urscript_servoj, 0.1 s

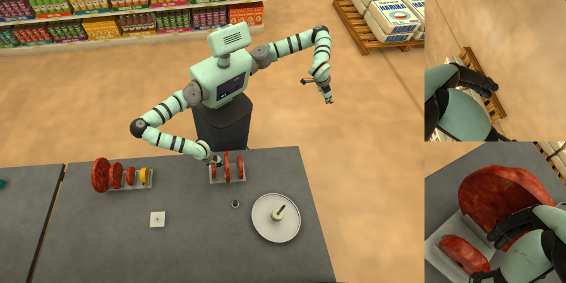R joints 58 99 -67 131 -102 56 151, 349 -298 932, -13 -23 -97, 49 83 -26, 39, tips 13 13 104, 20 66 105, 6 65 105. L joints 105 86 -78 117 125 -123 74, 437 344 1137, -28 53 -80, -93 6 36, 75, tips 13 4 104, 20 -83 106, 5 -83 105. Torso joints 254. Base. Camera 822 -526 2051, -46 23 -86, 55 83 -6
servoj([1.0167, 1.7221, -1.1640, 2.2883, -1.7797, 0.9804, 2.6389]) # right
rq_move(131) # right
set_thumb([0.013, 0.013, 0.104]) # right
set_index([0.020, 0.066, 0.105]) # right
set_middle([0.006, 0.065, 0.105]) # right
servoj([1.8412, 1.5095, -1.3687, 2.0412, 2.1761, -2.1396, 1.2866]) # left
rq_move(19) # left
set_thumb([0.013, 0.004, 0.104]) # left
set_index([0.020, -0.083, 0.106]) # left
set_middle([0.005, -0.083, 0.105]) # left
set_torso([0.254])
set_base([0.000, 0.000, 0.0000])

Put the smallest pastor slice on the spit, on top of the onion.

servoj([0.9756, 1.6847, -1.1865, 2.2688, -1.8354, 0.9389, 2.6666]) # right
rq_move(130) # right
set_thumb([0.013, 0.014, 0.104]) # right
set_thumb([0.012, 0.005, 0.105]) # left
set_base([0.000, 0.000, 0.0007])
